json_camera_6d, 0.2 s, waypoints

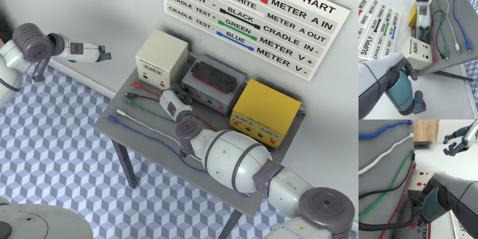R 19 -92 1403, 40 -43 81, -84 -53 13, 0, tips 24 47 152, 25 70 153, 9 55 79. L -289 -210 1358, -1 -9 100, -100 0 -1, 19, tips 24 -30 133, 26 -85 135, 9 -54 93. Base. Camera 1290, 0 -42 -91
{"right": {"position": [0.019, -0.092, 1.403], "rotation": [-0.369, 0.731, 0.575, -0.839, -0.528, 0.133], "gripper": 0.000, "thumb": [0.024, 0.047, 0.152], "index": [0.025, 0.070, 0.153], "middle": [0.009, 0.055, 0.079]}, "left": {"position": [-0.289, -0.210, 1.358], "rotation": [0.004, 0.996, 0.091, -1.000, 0.004, -0.006], "gripper": 0.019, "thumb": [0.024, -0.030, 0.133], "index": [0.026, -0.085, 0.135], "middle": [0.009, -0.054, 0.093]}, "base": [0.000, 0.000, 0.000]}

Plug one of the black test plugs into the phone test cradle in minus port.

{"right": {"position": [0.021, -0.092, 1.405], "rotation": [-0.368, 0.729, 0.577, -0.837, -0.530, 0.136], "gripper": 0.000, "thumb": [0.025, 0.058, 0.148], "index": [0.026, 0.057, 0.149], "middle": [0.009, 0.056, 0.080]}, "left": {"position": [-0.288, -0.210, 1.359], "rotation": [0.004, 0.996, 0.090, -1.000, 0.004, -0.007], "gripper": 0.019, "thumb": [0.024, -0.030, 0.133], "index": [0.026, -0.085, 0.135], "middle": [0.009, -0.054, 0.093]}, "base": [0.000, 0.000, 0.000]}
